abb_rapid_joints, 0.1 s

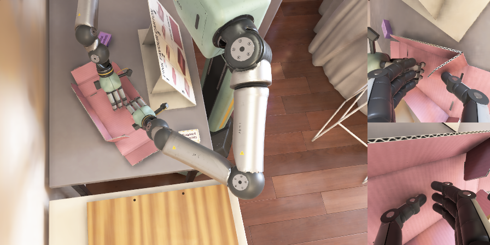R joints 52 38 -81 107 -55 -16 50, 408 -11 25, -2 50 -86, -4 86 51, 8, tips 0 -13 144, 23 13 147, 0 13 147, -23 13 147. L joints 53 62 -91 124 -32 -4 54, 360 75 77, 5 -70 -71, -17 70 -70, 44, tips 0 32 144, 23 -30 146, 0 -30 146, -23 -30 146. Torso joints 815. Base. Camera 534 605 1285, -24 -31 -92, -89 45 8
T_ROB_R: MoveAbsJ [51.7,38.0,-81.4,106.9,-55.0,-15.7,50.1], vmax, fine, tool0;
T_ROB_R: g_MoveTo 8.3;
T_ROB_R: Set_thumb [0.0,-12.9,144.0];
T_ROB_R: Set_index [23.0,13.0,146.8];
T_ROB_R: Set_middle [0.0,13.1,146.9];
T_ROB_R: Set_ring [-23.0,13.0,146.7];
T_ROB_L: MoveAbsJ [53.2,62.3,-91.1,123.7,-31.8,-4.4,53.5], vmax, fine, tool0;
T_ROB_L: g_MoveTo 44.3;
T_ROB_L: Set_thumb [0.0,31.5,144.5];
T_ROB_L: Set_index [23.0,-30.5,146.4];
T_ROB_L: Set_middle [0.0,-30.5,146.4];
T_ROB_L: Set_ring [-23.0,-30.4,146.2];
Set_torso [814.6];
Set_base [0.0,0.0,0.0];

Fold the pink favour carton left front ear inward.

T_ROB_R: MoveAbsJ [51.3,38.0,-81.7,106.4,-54.7,-15.7,49.5], vmax, fine, tool0;
T_ROB_R: g_MoveTo 22.6;
T_ROB_R: Set_thumb [0.0,-26.6,148.9];
T_ROB_R: Set_index [23.0,12.6,146.9];
T_ROB_R: Set_middle [0.0,13.4,147.0];
T_ROB_R: Set_ring [-23.0,13.1,146.7];
T_ROB_L: MoveAbsJ [52.1,68.3,-90.5,125.2,-30.3,-2.9,52.3], vmax, fine, tool0;
T_ROB_L: Set_thumb [0.0,30.9,144.1];
T_ROB_L: Set_index [23.0,-30.7,146.4];
T_ROB_L: Set_middle [0.0,-30.7,146.4];
T_ROB_L: Set_ring [-23.0,-30.6,146.2];
